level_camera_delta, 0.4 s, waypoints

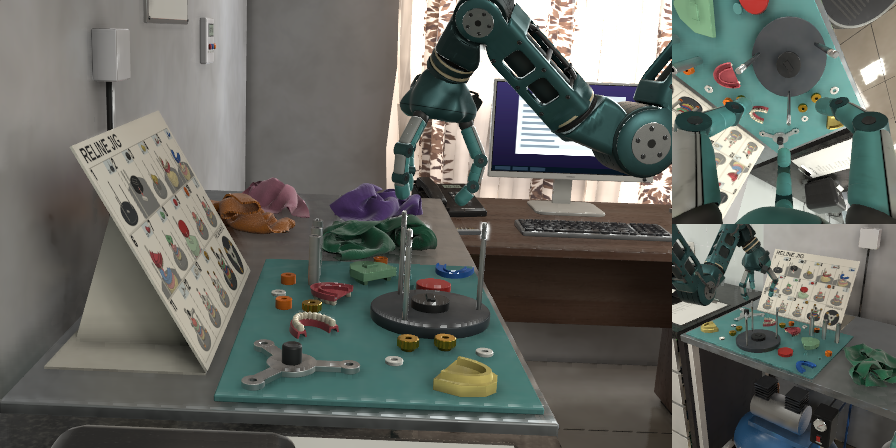R 125 202 1094, -12 99 -8, 37 -3 -93, 84, tips 0 -50 153, 43 25 153, -43 25 153. Base. Camera 400, 1 23 97, 100 -3 0

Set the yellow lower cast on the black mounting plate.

R427495431453550541501t500500500i500500500m500500500
